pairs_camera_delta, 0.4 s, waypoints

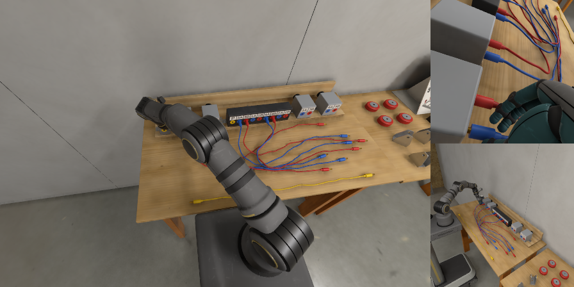R -145 -46 820, -11 28 95, 95 30 3, 18, tips 13 24 105, 20 54 105, 6 55 105. Base. Head -9 55. Camera 1552, 0 -57 -82

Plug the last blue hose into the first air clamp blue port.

position x=+0 y=+8 z=-5 rotation rx=+0.2 ry=-0.5 rz=-0.4 grip=-1 thumb thumb_x=+0 thumb_y=+0 thumb_z=+0 index index_x=+1 index_y=+0 index_z=+0 middle middle_x=+0 middle_y=+1 middle_z=+0 | base forward=+0 left=+0 turn_left=+0.0 | head pan=+0.1 tilt=+0.0
